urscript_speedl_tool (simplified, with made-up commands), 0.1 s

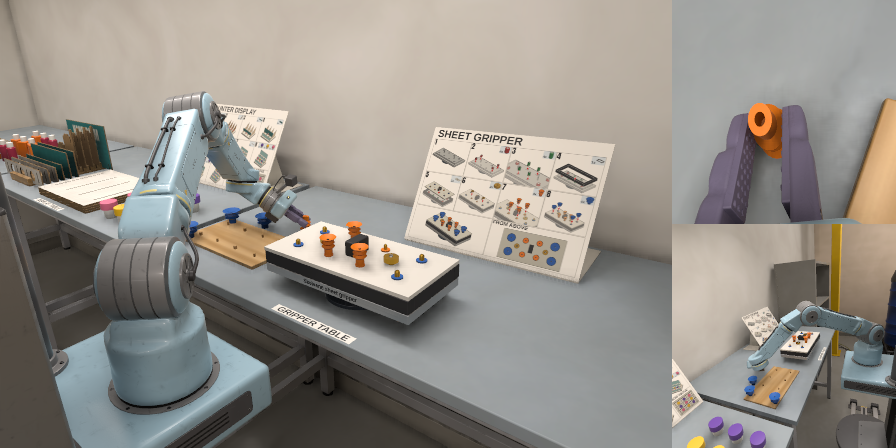R -106 480 1245, 80 58 -16, -20 1 -98, 18. Base. Camera 1370, -1 37 93, 100 4 0

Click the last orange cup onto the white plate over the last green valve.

speedl(in_tool([0.089, 0.012, 0.051, -0.25, -1.43, 0.36]), a=5)
rq_move(228)
set_base([0.000, 0.000, 0.00])
